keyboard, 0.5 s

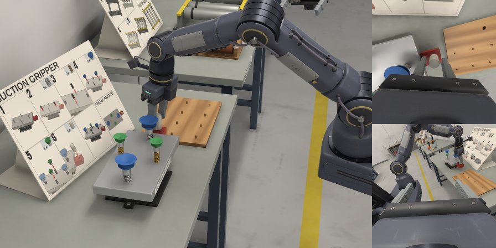R 352 631 1831, -43 27 -86, -85 20 49, 110. L -74 839 1523, -10 99 7, 52 0 85, 40. Camera 951, 0 49 87, 100 -1 0

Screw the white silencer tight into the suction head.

L> f1 k3 l5
